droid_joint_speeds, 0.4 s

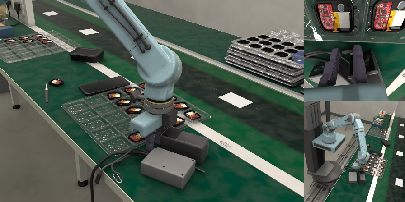R joints 19 53 -19 89 11 48 16, 556 -296 18, 0 0 -100, 98 22 0, 25. Torso joints 455. Camera 120 -815 484, 55 69 -47, 79 -62 2

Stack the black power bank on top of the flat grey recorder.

[-0.01, -0.05, -0.01, -0.01, -0.05, 0.06, -0.03, 0.49, 0.000]
